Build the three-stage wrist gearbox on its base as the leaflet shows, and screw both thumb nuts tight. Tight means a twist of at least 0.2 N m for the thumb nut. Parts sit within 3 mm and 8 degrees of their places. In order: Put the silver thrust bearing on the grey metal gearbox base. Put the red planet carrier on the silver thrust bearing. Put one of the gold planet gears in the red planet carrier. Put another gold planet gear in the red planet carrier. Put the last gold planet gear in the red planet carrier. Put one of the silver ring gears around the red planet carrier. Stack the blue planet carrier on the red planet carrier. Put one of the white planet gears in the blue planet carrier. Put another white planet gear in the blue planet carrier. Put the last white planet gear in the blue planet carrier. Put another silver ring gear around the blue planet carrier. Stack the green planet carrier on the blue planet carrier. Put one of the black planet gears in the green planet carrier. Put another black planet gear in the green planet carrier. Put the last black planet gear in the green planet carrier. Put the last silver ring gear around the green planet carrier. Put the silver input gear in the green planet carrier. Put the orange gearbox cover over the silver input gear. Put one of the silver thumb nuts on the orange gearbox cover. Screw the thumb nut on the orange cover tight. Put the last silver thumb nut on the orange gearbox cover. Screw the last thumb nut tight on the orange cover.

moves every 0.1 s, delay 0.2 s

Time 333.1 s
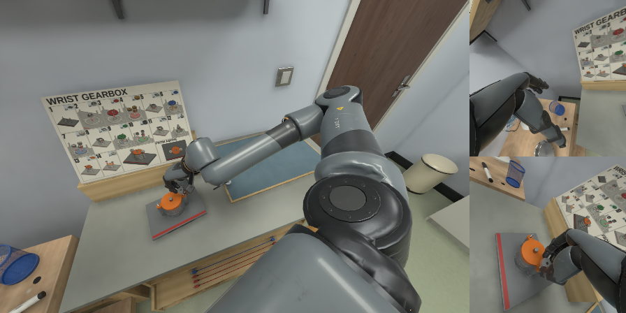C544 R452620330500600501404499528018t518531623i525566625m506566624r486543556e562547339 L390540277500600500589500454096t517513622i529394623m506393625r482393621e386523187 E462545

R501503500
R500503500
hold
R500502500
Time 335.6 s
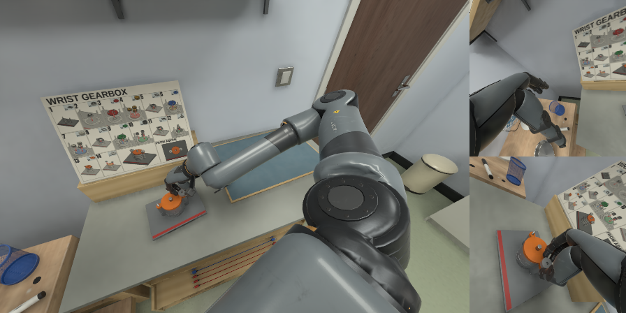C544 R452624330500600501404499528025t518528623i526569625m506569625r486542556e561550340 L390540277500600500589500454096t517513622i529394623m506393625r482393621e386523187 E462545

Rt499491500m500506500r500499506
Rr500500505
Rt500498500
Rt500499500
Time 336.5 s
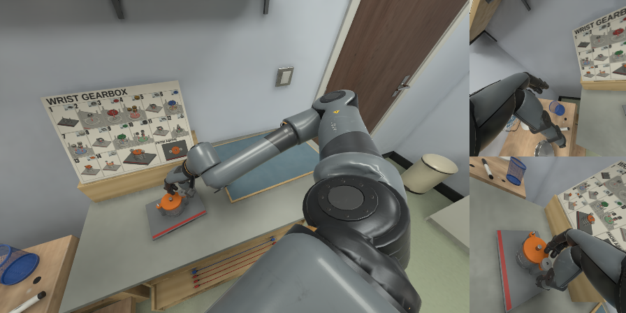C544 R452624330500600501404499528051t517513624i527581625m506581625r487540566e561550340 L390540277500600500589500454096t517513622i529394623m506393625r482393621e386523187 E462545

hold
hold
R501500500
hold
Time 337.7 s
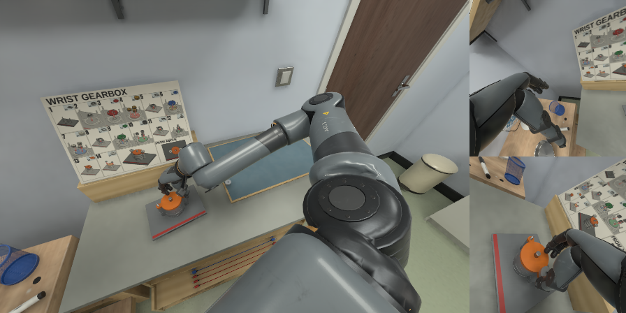C544 R446625330501600501404500528055t516509623i527581625m506581625r487540566e555552341 L390540277500600500589500454096t517513622i529394623m506393625r482393621e385523187 E462545

R486499508t501507500
R491499513t499508500
R496500517t498507500
R503500518t495504500
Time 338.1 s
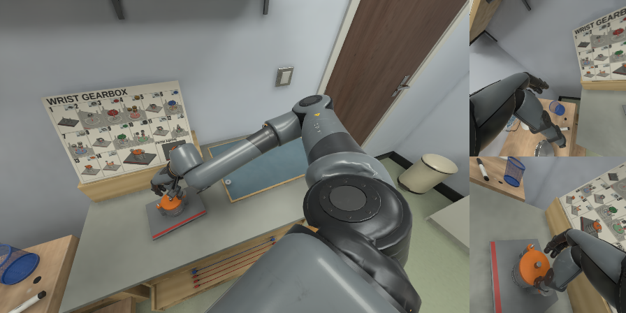C544 R441625330501600501404500528054t519510624i527581625m506581625r487540566e550554343 L390540278500600500589500454096t517513622i529394623m506393625r482393621e386523187 E462545

R509501517
R513501512t494496500
R516501505t496494500
R516500498t497492500
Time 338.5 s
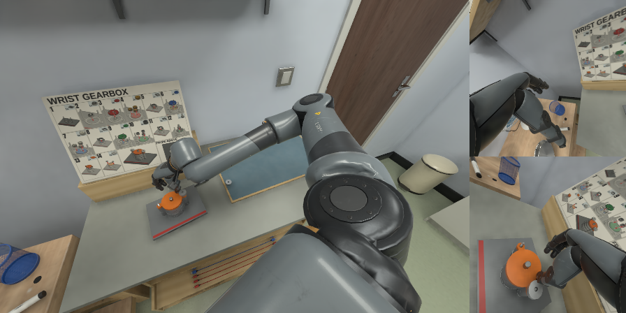C544 R441624336500600501404500528044t519520624i527581625m506581625r487540566e551553342 L390540278500600500589500454096t517513622i529394623m506393625r482393621e386523187 E462545

R514500492t499491500
R509500487t501492500
R504500485t502495500e500499500
R497500485t503497500
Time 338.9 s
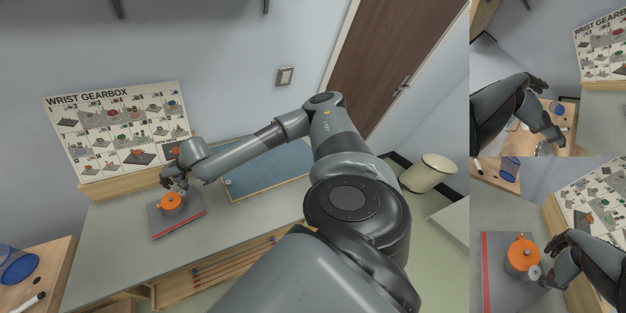C545 R447624336500600501404500528050t513514623i527581625m506581625r487540566e556552341 L390540277500600500589500454096t517513622i529394623m506393625r482393621e385523186 E462545

R492500487
R489500492t502501500
R486500496t502502500
R486500502t501505500
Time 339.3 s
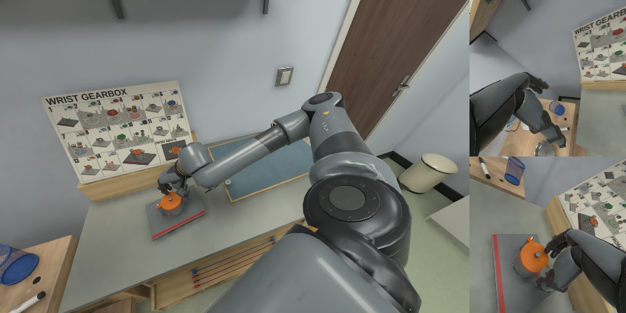C544 R446624330500600501404500528056t516508623i527581625m506581625r487540566e555552341 L390540277500600500589500454096t517513622i529394623m506393625r482393621e386523187 E462545

R488500508t500506500
R491500513t499507500
R496500517t497507500
R503500519t495506500
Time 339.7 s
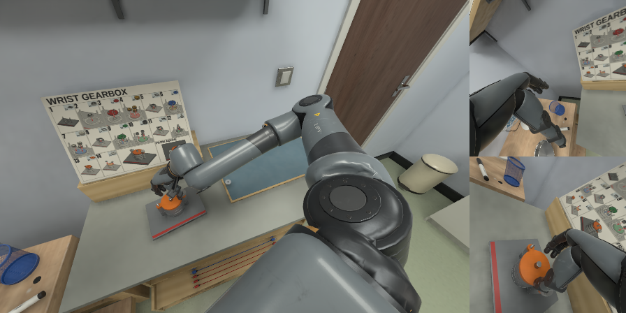C544 R441625330501600501404500528057t519507623i527581625m506581625r487540566e550554343 L390540278500600500589500454096t517513622i529394623m506393625r482393621e385523187 E462545

R509501518t493502500
R514501512500500500500t493498500
R518501505t495495500 L502499501
R517501498t497493500
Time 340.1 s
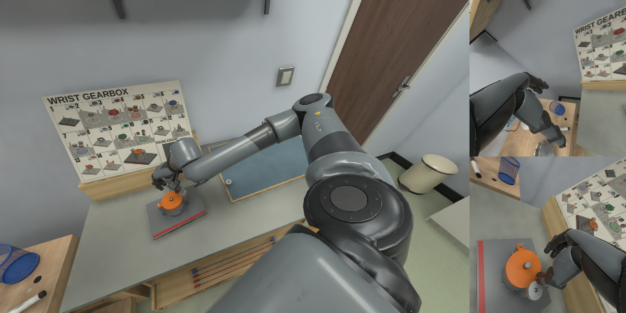C544 R441624336500600501404500529045t519519623i527581625m506581625r487540566e551553342 L390540278500600500589500454096t517513622i529394623m506393625r482393621e386523187 E462545

R513501492t499492500
R508500488t500494500 L500500498
R503500485t502496501
R498500485t503498501
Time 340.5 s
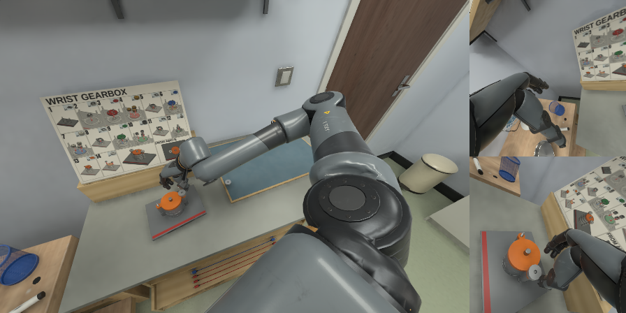C544 R447625336500600501404500529050t513514623i527581625m506581625r487540566e556552341 L390540278500600500589500454096t517513622i529394623m506393625r482393621e385523187 E462545

R493500486
R489500492t503501500e488503503
R485500496t503503500e484501504
R486500502t502504500
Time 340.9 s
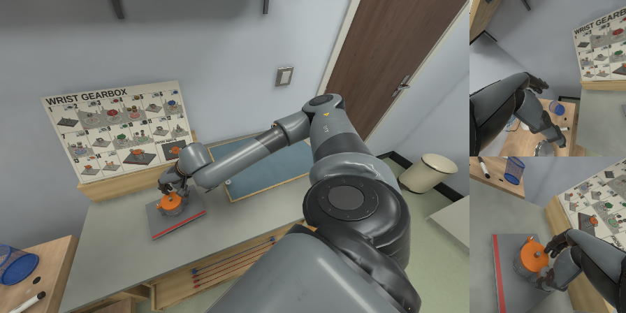C544 R446625330500600501404500529056t515508624i527581625m506581625r487540566e555553341 L390540277500600500589500454096t517513622i529394623m506393625r482393621e385523187 E462545

R487500508t501506500 L499500501
R492500513t499505499
R497500516t497505499
R503500518t495504499
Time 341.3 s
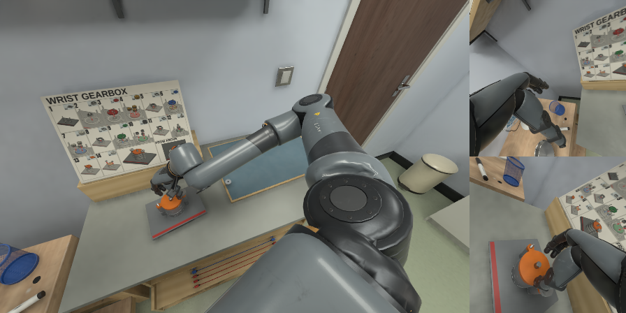C544 R441624330501600501404500529054t520510624i527581625m506581625r487540566e549554343 L390539277500600500589500454096t517513622i529394623m506393625r482393621e386523187 E462545

R509500517t493501500
R514501512t494497500
R517502505t495494500
R517502498t497492500
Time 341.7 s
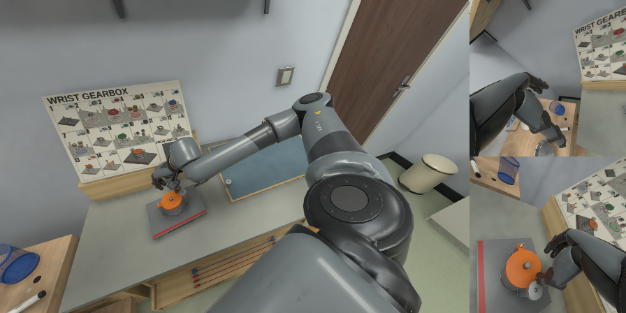C544 R441624336500600501404500529045t519519623i527581625m506581625r487540566e551552343 L390540278500600500589500454096t517513622i529394623m506393625r482393621e386523187 E462545

R514501491t499492501
R508500487t500494501
R503500485t502497501
R498499486t503500500
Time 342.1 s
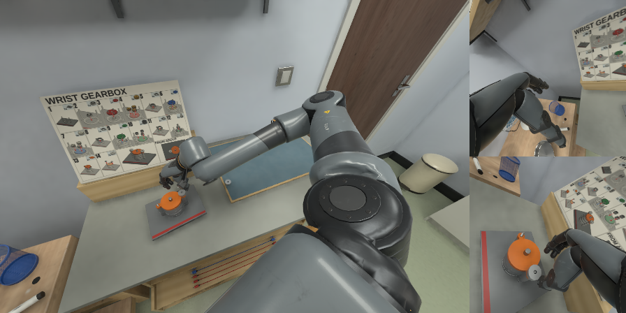C545 R447624336500600501404500529051t513513623i527581625m506581625r487540566e556551341 L390539278500600500589500454096t517513622i529394623m506393625r482393621e385523187 E462545

R493500487t503502500
R489500492t502503500
R486500496t502505500
R486500502t501505500
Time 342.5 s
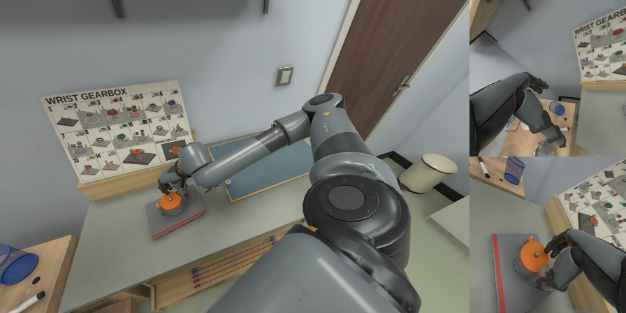C544 R446624330500600501404500529056t515508624i527581625m506581625r487540566e555553341 L390539278500600500589500454096t517513622i529394623m506393625r482393621e385523187 E462545

R486500508t501507500e488499502
R490500514t499507500e493496502 Le500499499
R497500516e498494501
R504501517t496503499e504495500
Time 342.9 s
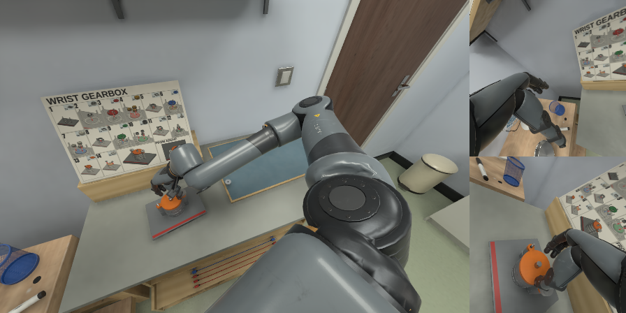C544 R441625330501600501404500529053t519511624i527581625m506581625r487540566e550555343 L390540278500600500589500454096t517513622i529394623m506393625r482393621e386523187 E462545

R509500516t494499499e508495499
R514501511t494497500
R517501506t495493500 L502499501
R517501499t497491501
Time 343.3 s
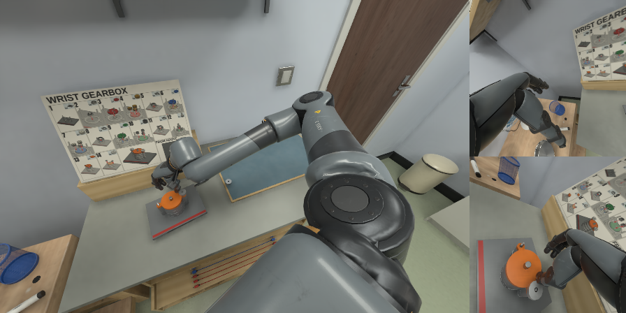C544 R441623336500600501404500529044t519520623i527581625m506581625r487540566e551551343 L390539277500600500589500454096t517513622i529394623m506393625r482393621e386523187 E462545

R514502492t499491500 L501500499
R509501487t501494500
R504500485t502496500 L499500499
R501500490t503500500
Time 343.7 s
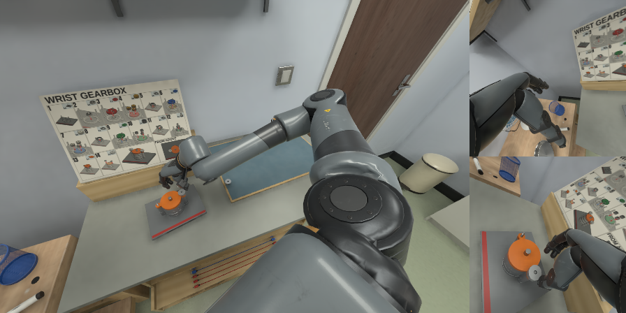C545 R447624336500600501404500529051t513513623i527581625m506581625r487540566e556550341 L390539278500600500589500454096t517513622i529394623m506393625r482393621e385522187 E462545

hold
R500500500t502503500
hold
hold
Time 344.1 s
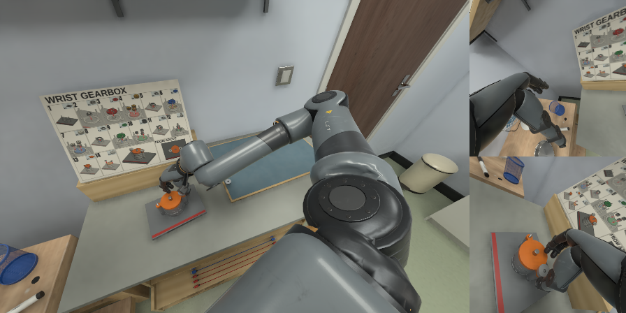C544 R448624332500600501404500529054t516510623i527581625m506581625r487540566e557551341 L390539278500600500589500454096t517513622i529394623m506393625r482393621e386522187 E462545

R498500500t501503501
R497500500
R497500499
R497500497t501505500
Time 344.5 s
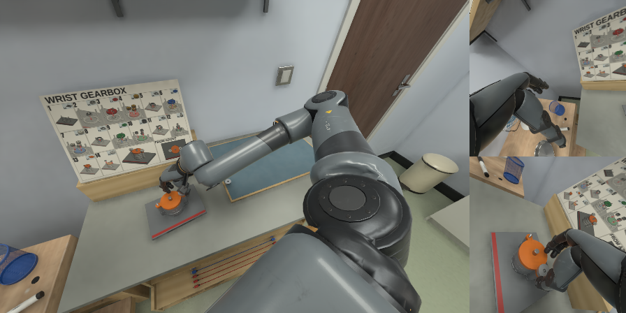C544 R448624332500600501404500529054t517510623i527581625m506581625r487540566e556551341 L390539277500600500589500454096t517513622i529394623m506393625r482393621e385522187 E462545

R496500495t501506500
R495500495t501507500
R494500495
R494500496t502508499
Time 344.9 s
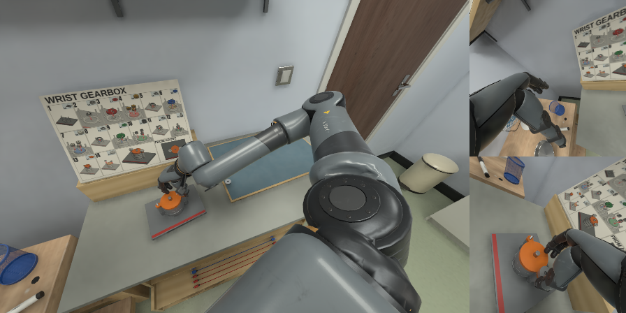C544 R447624331501600501404500529055t516509624i527581625m506581625r487540566e555552341 L390539277500600500589500454096t517513622i529394623m506393625r482393621e385522187 E462545

R494500497t501509499
R493500499t501509499
R493500501
R493500501
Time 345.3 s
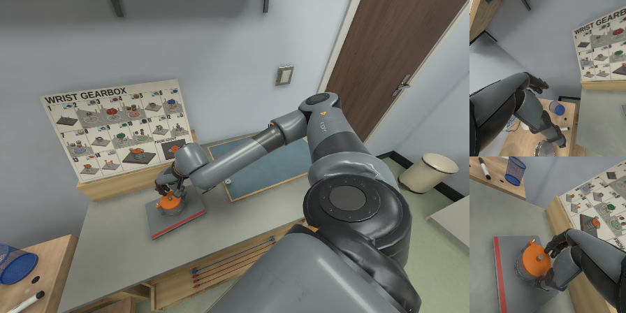C544 R445624329501600501404500529053t518511624i527581625m506581625r487540566e553553342 L390539277500600500589500454096t517513622i529394623m506393625r482393621e385523187 E462545

R494500503t499505500i500501500
R494500504t498503500
R495500505t497501500
R497500505t496499500
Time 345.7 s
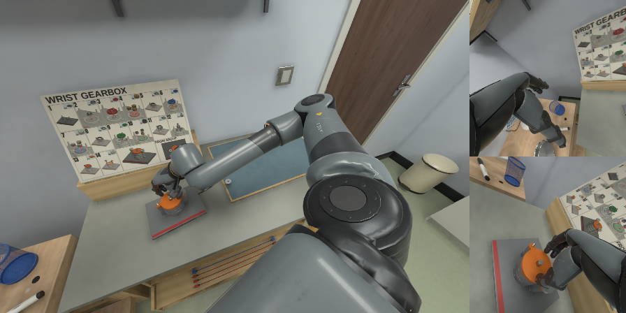C544 R442624329501600501404500529047t519517623i527581625m506581625r487540566e551553342 L390539277500600500589500454096t517513622i529394623m506393625r482393621e386523187 E462545

R498499506t497498500
R498500507t496497500
R499500508t496496500
R501500508t495495500
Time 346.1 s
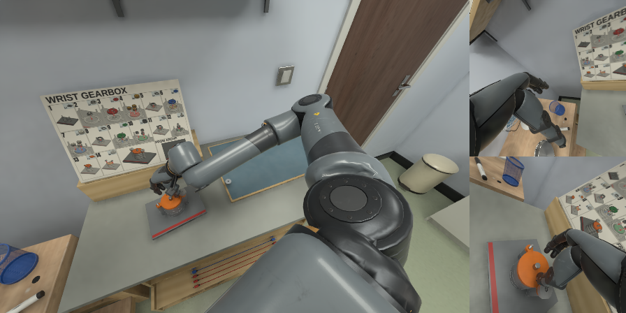C544 R440624331501600501404500529046t519518623i527581625m506581625r487540566e550554343 L390539278500600500589500454096t517513622i529394623m506393625r482393621e386523187 E462545

R502500508t495494500
R503501508t495493500
R505501508t495491500
R506501507t495490500
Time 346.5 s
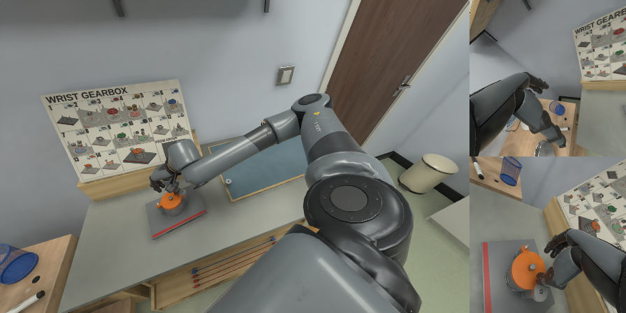C544 R440623333500600501404500529046t518518623i527581625m506581625r487540566e550553343 L390539278500600500589500454096t517513622i529394623m506393625r482393621e386523187 E462545

R506502506t495489500
R507502505t496488500
R508502504t498487500
R508501502
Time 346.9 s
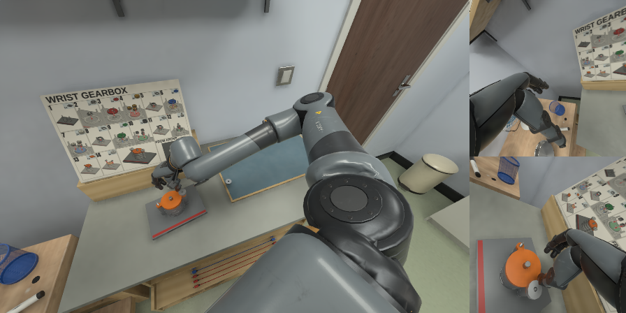C544 R440623336500600501404500529047t515517623i527581625m506581625r487540566e551552342 L390539277500600500589500454096t517513622i529394623m506393625r482393621e386522187 E462545

R507501501t501490499
R507501499t503493499
R506500499t504496500
R506500499t504499500
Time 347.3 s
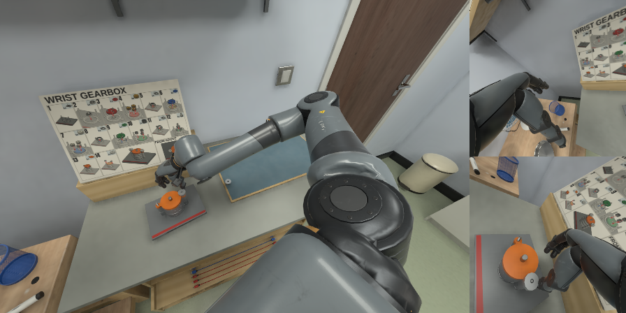C545 R443624338500600501404500529056t512508623i527581625m506581625r487540566e553552342 L390539277500600500589500454096t517513622i529394623m506393625r482393621e386522187 E462545

R505500498t503502501
R504500497t502506501
R504500496t501507501
R504500495t501507500
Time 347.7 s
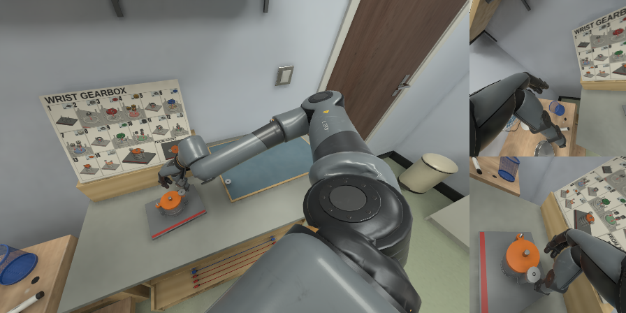C544 R445624337500600501404500529060t516505623i527581625m506581625r487540566e555551341 L390539277500600500589500454096t517513622i529394623m506393625r482393621e386522187 E462545

R503500494t502506500
R502500494t502505500
R501499493t503503500
R499499492t504503500
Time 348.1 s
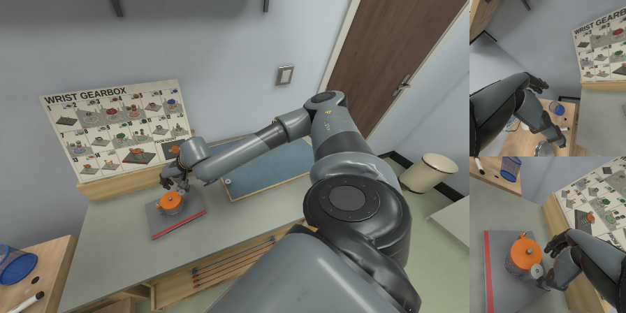C545 R447624336500600501404500528052t515512624i527581625m506581625r487540566e556551341 L390539277500600500589500454096t517513622i529394623m506393625r482393621e385522187 E462545

R498500492
R498499492t505504500
R497500491t505505500i500499500
R495500492t505505500
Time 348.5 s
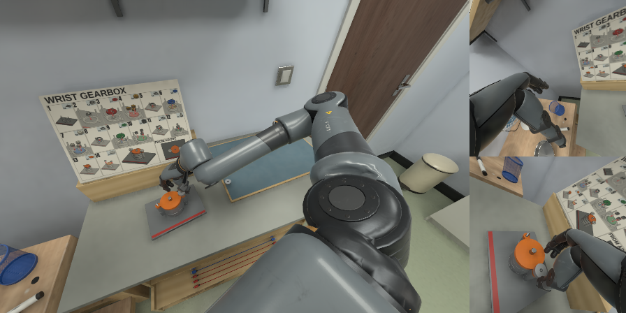C545 R447624334501600501404500529054t515511623i527582625m506581625r487540566e556552341 L390539277500600500589500454096t517513622i529394623m506393625r482393621e385522187 E462545

R495500493t504506500
R494500495t503507500e493498502
R494500497e493498502
R494500498t501507500
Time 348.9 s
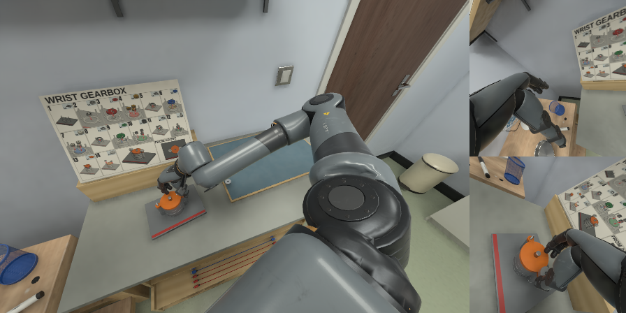C544 R446624331500600501404500528054t518510624i527581625m506581625r487540566e555553341 L390539277500600500589500454096t517513622i529394623m506393625r482393621e385523187 E462545

R494500498
R493500499t499506499
R493500501t498505499
R494500501t497502499
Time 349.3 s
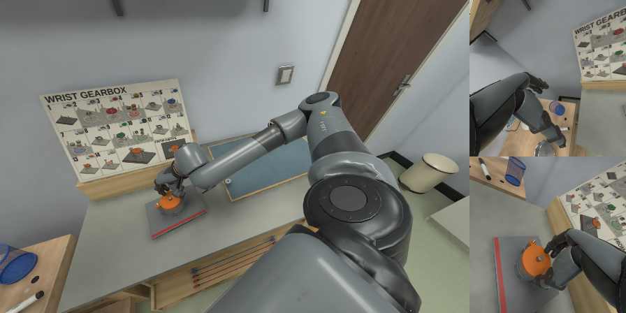C544 R445623329500600501404500529051t520513624i527581625m506581625r487540566e553552342 L390538277500600500589500454096t517513622i529394623m506393625r482393621e385522187 E462545

R495499503t497499500
R496499504t497498500
R496500504t497498500
R496500505t496498500
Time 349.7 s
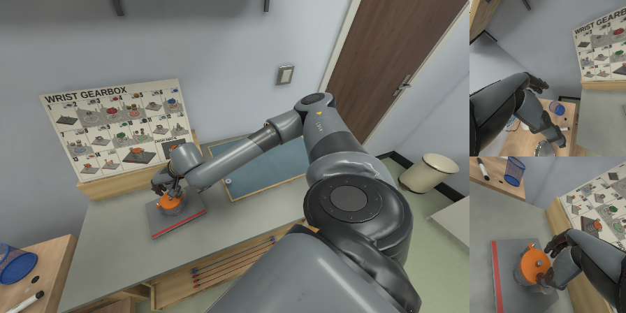C544 R442623329501600501404500529047t519517623i527581625m506581625r487540566e551553342 L390538277500600500589500454096t517513622i529394623m506393625r482393621e386522187 E462545

R497500507t496498500
R498500508
R500500509t495498500
R502500509t494498500
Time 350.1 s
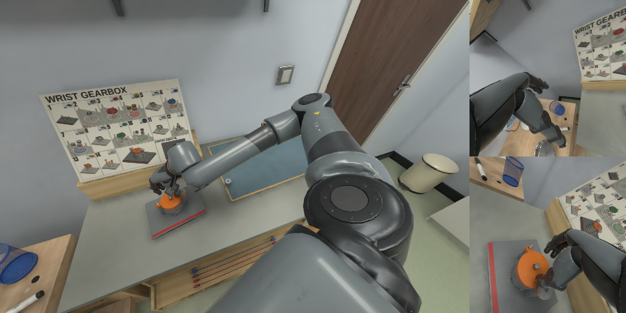C544 R440623331500600501404500529050t519514623i527581625m506581625r487540566e549553343 L390538278500600500589500454096t517513622i529394623m506393625r482393621e386522187 E462545

R503500509t493496500
R504501509
R505501508t494493500
R506502507t495491500
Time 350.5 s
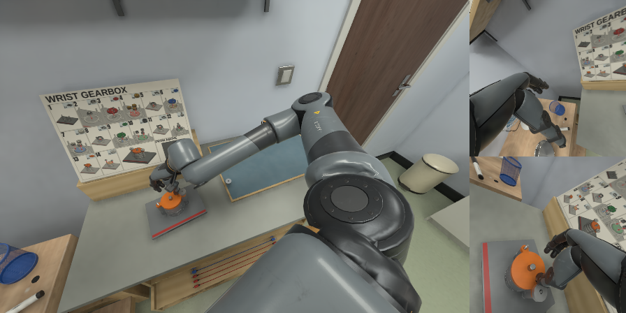C544 R440623333500600501404500529047t518517623i527581625m506581625r487540566e550552343 L390538278500600500589500454096t517513622i529394623m506393625r482393621e386522187 E462545

R506502506t496490500
R507502505t498489500
R507501503t499489500
R507501502t501490500
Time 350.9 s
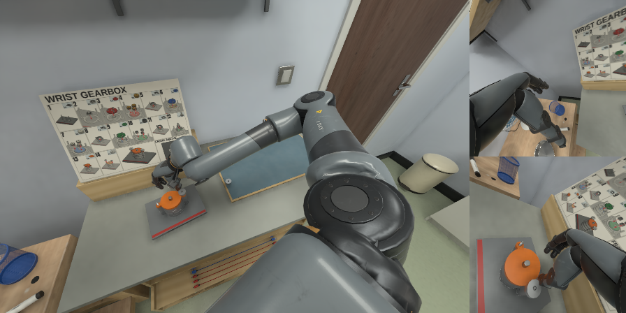C544 R441623336500600501404500529047t513517623i527581625m506581625r487540566e551552342 L390538277500600500589500454096t517513622i529394623m506393625r482393621e386522187 E462545

R507501500t502491500
R507501499t503494500
R506500499t504498500
R506500499t504501500
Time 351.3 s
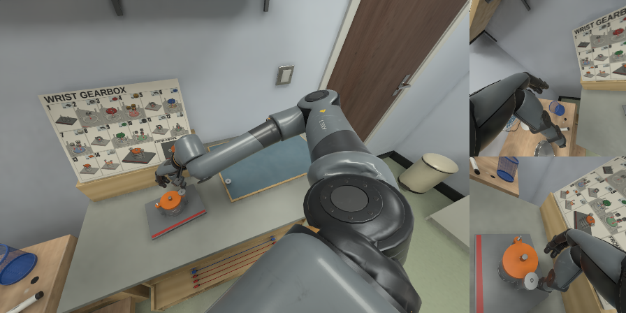C545 R443623338500600501404500529056t512508623i527581625m506581625r487540566e553551342 L390538277500600500589500454096t517513622i529394623m506393625r482393621e386522187 E462545

R505500498t503503500
R504500497t503503500
R504500496t503504500
R504500494t503504500
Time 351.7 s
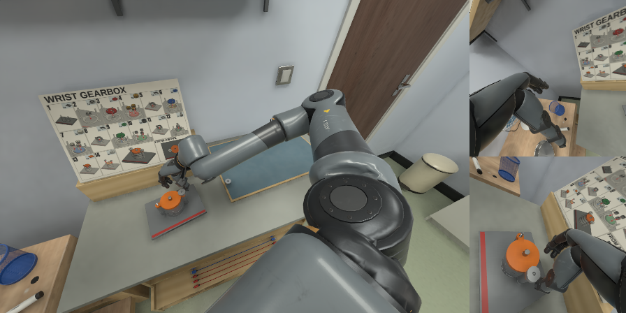C544 R446623337500600501404500528057t516507623i527581625m506581625r487540566e555550341 L390538277500600500589500454096t517513622i529394623m506393625r482393621e386522187 E462545

R503499493
R501499494t502504500
R500500494t502504500
R499500493t502505500
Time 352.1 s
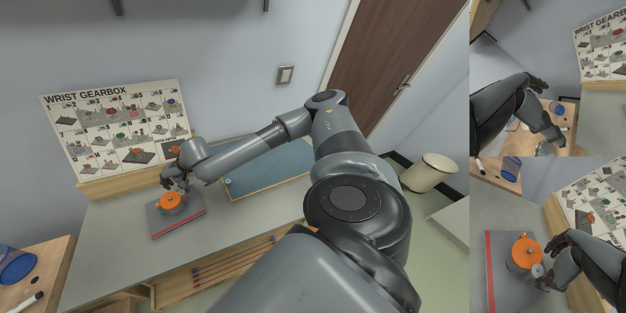C545 R447623335500600501404500528055t517509623i527581625m506581625r487540566e556550341 L390538277500600500589500454096t517513622i529394623m506393625r482393621e385522187 E462545

R498500493
R497500492t502506501
R496500493
R496500494t502507500
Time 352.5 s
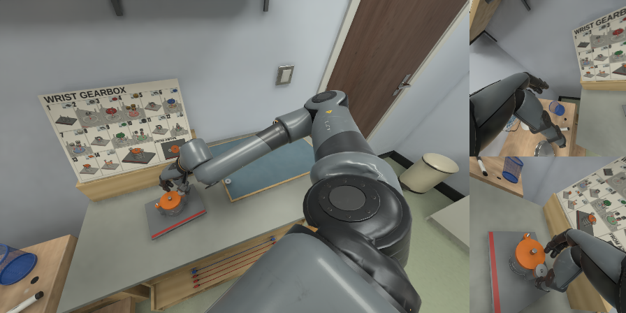C545 R447623333500600501404500529054t516510623i527581625m506581625r487540566e556551341 L390538277500600500589500454096t517513622i529394623m506393625r482393621e385522187 E462545

R495500495t502508500
R494500496
R494500497t502508500
R493500498
